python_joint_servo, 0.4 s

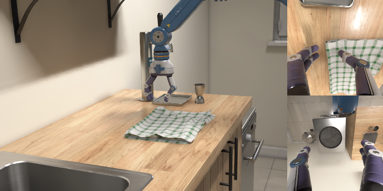R joints 165 1 84 -1 -79 -90, 533 -233 1334, 0 0 -100, 0 100 0, 126, tips 0 -75 146, 12 74 147, -12 74 147. L joints 119 14 73 -10 -44 -5, 627 333 973, 0 1 -100, -100 0 0, 49, tips 0 16 146, 12 -50 146, -12 -50 146. Torso joints 838. Camera 76 1709 1340, 40 -88 -23, -91 -41 -4
right.servo_j([2.872, 0.022, 1.473, -0.021, -1.381, -1.576])
right.gripper.move(0.126)
right.move_thumb(0.000, -0.075, 0.146)
right.move_index(0.012, 0.074, 0.147)
right.move_middle(-0.012, 0.074, 0.147)
left.servo_j([2.069, 0.242, 1.280, -0.172, -0.761, -0.095])
left.gripper.move(0.049)
left.move_thumb(0.000, 0.016, 0.146)
left.move_index(0.012, -0.050, 0.146)
left.move_middle(-0.012, -0.050, 0.146)
torso.move(0.838)

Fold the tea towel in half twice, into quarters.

right.servo_j([2.870, 0.021, 1.471, -0.021, -1.382, -1.575])
left.servo_j([2.059, 0.246, 1.262, -0.160, -0.765, -0.110])
left.gripper.move(0.048)
left.move_thumb(0.000, 0.015, 0.145)
